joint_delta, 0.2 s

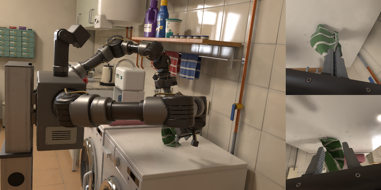R joints 102 42 -104 96 -39 25 62, 593 -144 951, 11 70 -71, -98 -2 -17, 40. L joints 129 10 -116 78 -64 32 72, 623 85 1086, 23 -17 -96, 97 2 23, 3. Torso joints 637. Base. Camera -50 -1242 1375, 36 92 -18, 93 -35 8

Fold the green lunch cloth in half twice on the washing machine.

R497501501496504507495500 L509505503502495505497503 B500500500
